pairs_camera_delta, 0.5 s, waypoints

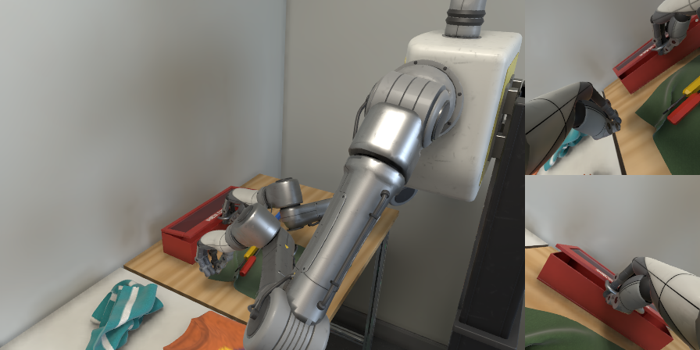R -102 140 1325, -38 73 57, -78 -59 23, 0, tips 19 52 132, 27 58 136, 6 51 133, -11 48 130. L -120 239 1104, -13 86 49, 83 36 -42, 0, tips 18 -47 134, 25 -56 136, 6 -53 135, -11 -56 131. Base. Camera 1570, 1 -91 -42

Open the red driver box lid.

R: position x=-24 y=-68 z=-15 rotation rx=+1.9 ry=+0.5 rz=+3.7 thumb thumb_x=+1 thumb_y=+12 thumb_z=-5 index index_x=-4 index_y=-13 index_z=-5 middle middle_x=+0 middle_y=+0 middle_z=+1 ring ring_x=+0 ring_y=+0 ring_z=+0 | L: grip=+1 thumb thumb_x=+1 thumb_y=-11 thumb_z=-5 index index_x=-2 index_y=+9 index_z=-3 middle middle_x=+0 middle_y=+2 middle_z=-1 ring ring_x=+0 ring_y=+0 ring_z=+0 | base forward=+0 left=+0 turn_left=+0.0
